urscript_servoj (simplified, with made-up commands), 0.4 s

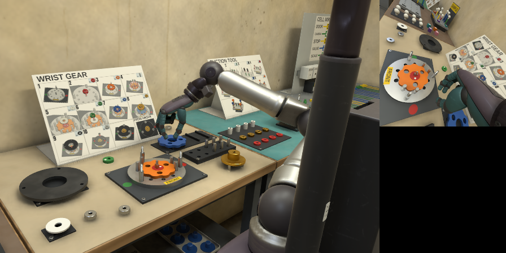R joints 71 71 113 94 -51 73 -23, 507 -33 951, 2 6 -100, 58 81 6, 17, tips 15 31 124, 24 62 125, 6 63 125, -10 40 66, -22 39 60. Torso joints 499. Base. Camera -242 604 1338, 68 -65 -34, -68 -73 5
servoj([1.2470, 1.2318, 1.9726, 1.6395, -0.8859, 1.2791, -0.4043])
rq_move(211)
set_thumb([0.015, 0.031, 0.124])
set_index([0.024, 0.062, 0.125])
set_middle([0.006, 0.063, 0.125])
set_ring([-0.010, 0.040, 0.066])
set_little([-0.022, 0.039, 0.060])
set_torso([0.499])
set_base([0.000, 0.000, 0.0000])

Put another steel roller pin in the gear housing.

servoj([1.4405, 1.2570, 1.9792, 1.5958, -0.9300, 1.3098, -0.4177])
rq_move(210)
set_index([0.023, 0.063, 0.125])
set_little([-0.021, 0.039, 0.060])
